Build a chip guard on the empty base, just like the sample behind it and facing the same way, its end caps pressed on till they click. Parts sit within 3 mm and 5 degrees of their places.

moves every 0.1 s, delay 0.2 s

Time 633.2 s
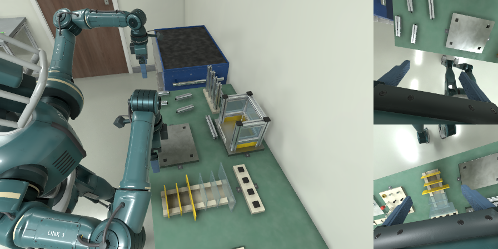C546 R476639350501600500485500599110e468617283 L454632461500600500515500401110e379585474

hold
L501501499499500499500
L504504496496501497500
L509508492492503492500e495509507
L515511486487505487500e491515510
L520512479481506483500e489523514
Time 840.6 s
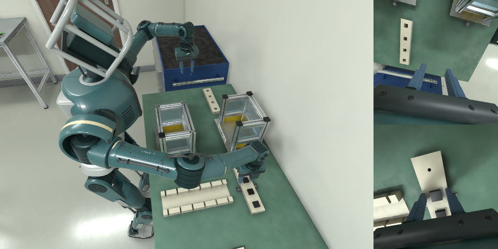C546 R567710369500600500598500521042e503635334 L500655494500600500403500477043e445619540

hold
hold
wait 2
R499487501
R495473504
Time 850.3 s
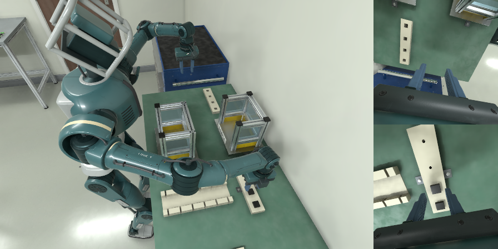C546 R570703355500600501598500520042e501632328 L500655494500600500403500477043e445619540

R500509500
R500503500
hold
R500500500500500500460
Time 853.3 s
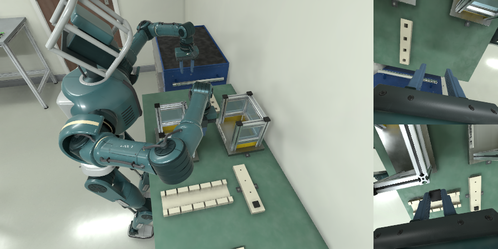C546 R512661394501600500598499521024e493602320 L500655495500600500403500477043e445619540

hold
hold
hold
R500501501
R500501503
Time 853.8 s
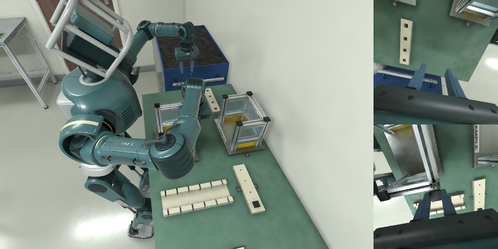C546 R508661396501600500598499521024e493601323 L500655494500600500403500477043e445619540

R500502505
R500502505
R499502504
R499503504
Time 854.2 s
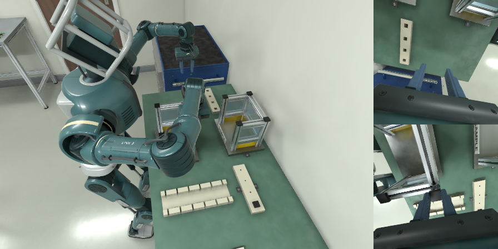C546 R508662398501600500598499521024e494601324 L500655494500600500403500477043e445619540

R499503504
R500503504
R500504503
R499505501
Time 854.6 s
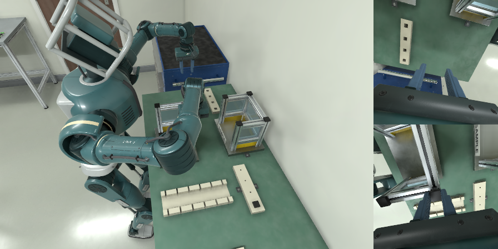C546 R507663400501600500598499521024e495601326 L500655494500600500403500477043e445619540

R499506500
R500506500
R500505500
R500505500
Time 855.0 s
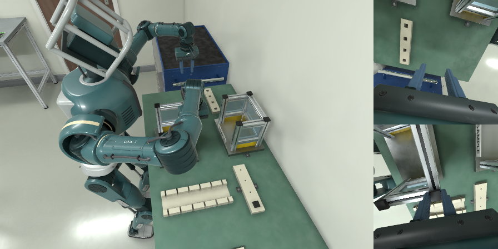C546 R507665400501600500598499521024e496602326 L500655494500600500403500477043e445619540

R501506499
hold
R500500499500500500500
hold
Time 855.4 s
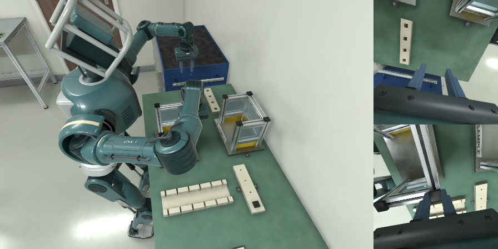C546 R507666401501600501598499521024e496602326 L500655495500600500403500477043e445619540

hold
hold
hold
R501500500
R501500499500500500519
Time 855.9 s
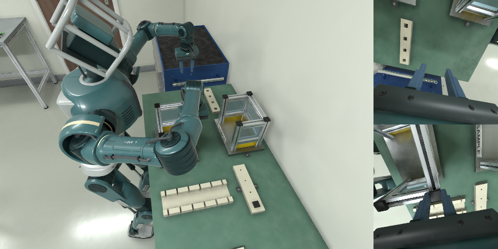C546 R507666400501600501598499521024e496602326 L500655495500600500403500477043e445619540

hold
hold
hold
hold
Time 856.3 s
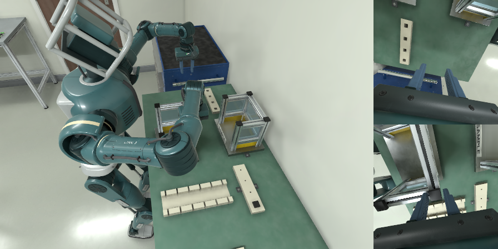C546 R507666400500600501598499521037e496603326 L500655494500600500403500477043e445619540

hold
R501496499
R504486497
R511482491
R523489478500500500503
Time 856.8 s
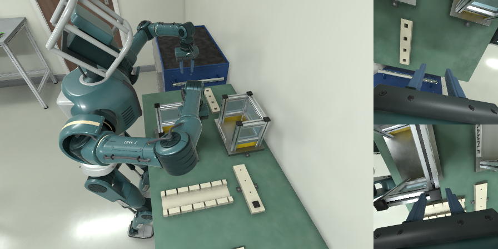C546 R507665400501600501598499521043e495602326 L500655494500600500403500477043e445619540

R534501469
R536513467499500500497
R534521469
R533524470
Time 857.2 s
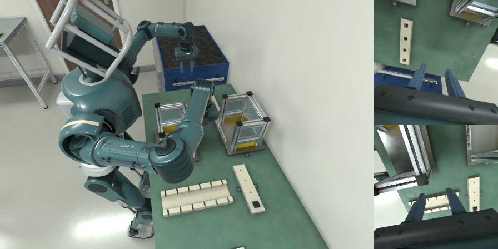C546 R517661392501600501598499521046e493603320 L500655494500600500403500477043e445619540

R533525469
R533526470e499513492
R533526470
R533525470
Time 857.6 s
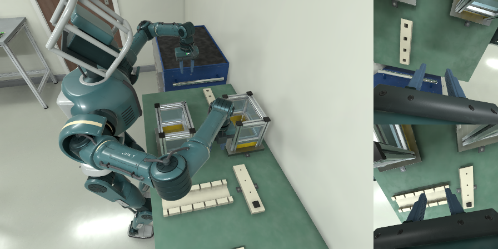C546 R532670378500600500598500521042e493611314 L500655494500600500403500477043e445619540

R532525469
R533525470
R533525470
R532525471
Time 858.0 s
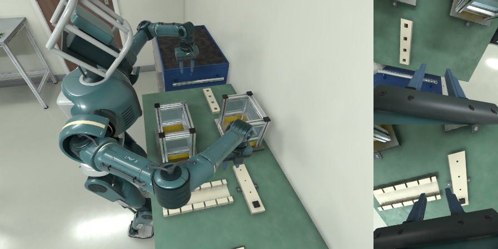C546 R547682365500600500598500521042e493617312 L500655494500600500403500477043e445619540

R533525471
R533524471
R530522473
R524518479
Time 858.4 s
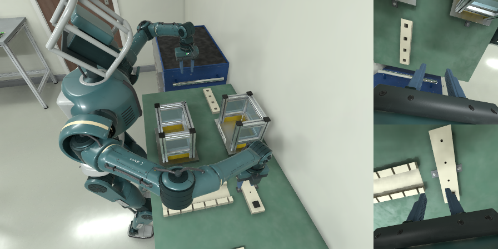C546 R561693352500600500598500521042e496625316 L500655494500600500403500477043e445619540

R516512487
R508505495
hold
hold
